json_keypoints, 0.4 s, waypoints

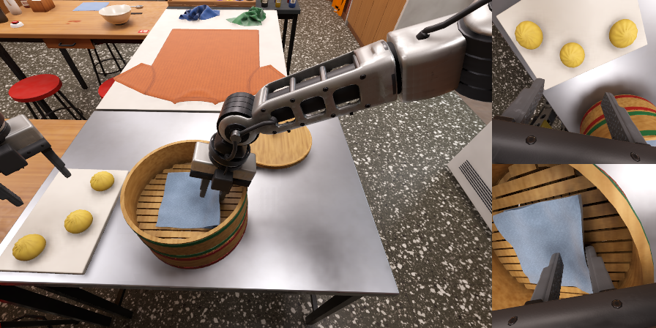R 390 82 901, 0 30 -95, 3 -95 -30, 30. L 357 395 962, -1 0 -100, 78 -63 0, 74. Base. Head 2 50. Camera 117 3 1324, 64 2 -77, 3 -100 0
{"right": {"points": [390.2, 46.3, 1015.6, 389.5, 105.9, 908.5, 391.1, 58.0, 893.6]}, "left": {"points": [358.0, 395.2, 1081.8, 393.9, 365.3, 961.7, 320.8, 424.7, 962.0]}, "base": [0.0, 0.0, 0.000], "head": [0.034, 0.874]}

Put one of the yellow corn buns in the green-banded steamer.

{"right": {"points": [390.9, 3.6, 1120.1, 390.5, 53.3, 1008.1, 391.9, 4.2, 997.6]}, "base": [0.2, 0.1, 0.000]}
